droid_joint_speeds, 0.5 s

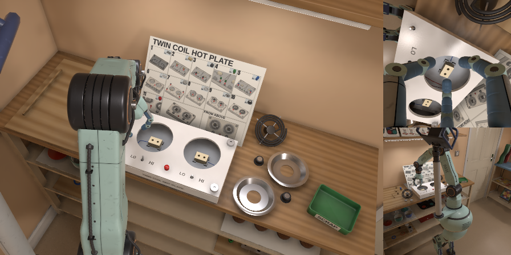R joints -21 13 111 -3 48 25, 399 155 124, 1 1 -100, 100 -5 0, 43, tips 0 -30 146, 25 15 147, -26 14 147. Torso joints 275. Base. Camera -177 -218 1030, 57 17 -80, 35 -94 5

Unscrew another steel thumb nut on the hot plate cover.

[0.46, 0.00, -0.09, 0.08, 0.08, 1.41, 0.70, 0.000, 0.000, 0.000, 0.000, 0.000, 0.000, 0.000, 0.000, 0.000, 0.000, 0.000, 0.000, 0.000]
